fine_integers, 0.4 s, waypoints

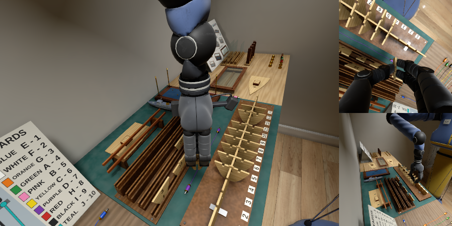R 638 70 166, -2 10 -100, -27 96 10, 0, tips 0 -12 176, 15 9 178, -15 9 177. Base. Camera 571 337 509, 34 -73 -59, -93 -34 -12
63791,7011,16579,4314,-31001,-1552,0,0,-1196,17557,1517,914,17756,-1517,918,17736,0,0,0

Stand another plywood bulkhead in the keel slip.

57136,10186,15824,-3189,-31328,-1608,18,0,1278,16213,1517,-994,16840,-1517,-974,16840,1,-3,0
